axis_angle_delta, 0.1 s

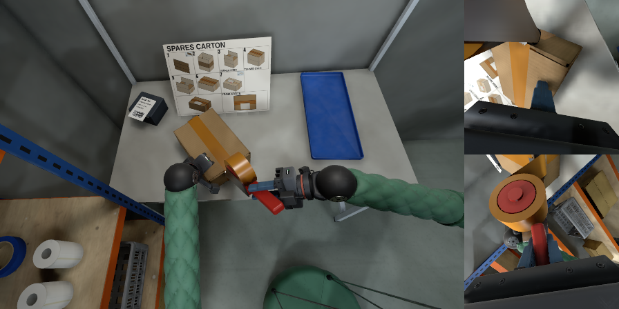R 555 38 232, 51 77 -39, -58 -3 -81, 22. L 758 108 119, 39 -41 -82, -5 88 -47, 0. Base. Camera 414 157 845, 40 -19 -90, -52 -85 -6

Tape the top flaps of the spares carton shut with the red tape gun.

right position: 0.6 0.0 0.2; rotation: 0.15 -0.99 -0.03 1.2; gripper: 0.1
left position: 0.0 0.0 -0.7; rotation: 0.92 0.39 0.07 0.7
